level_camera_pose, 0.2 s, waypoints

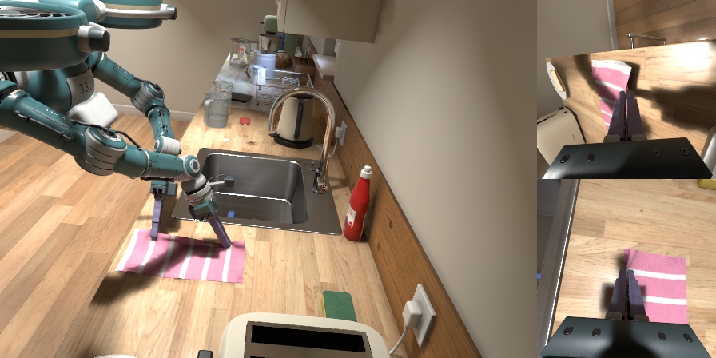R -39 640 888, 49 87 -3, 0 -4 -100, 3. L -226 636 894, 0 79 -62, 0 62 79, 2. Camera 1576, 5 45 89, 99 -11 0
R490660472549587497500496400003 L443659473500579438500562579002

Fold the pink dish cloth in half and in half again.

R490661473550587497500496400002 L443660475500579438500562579000
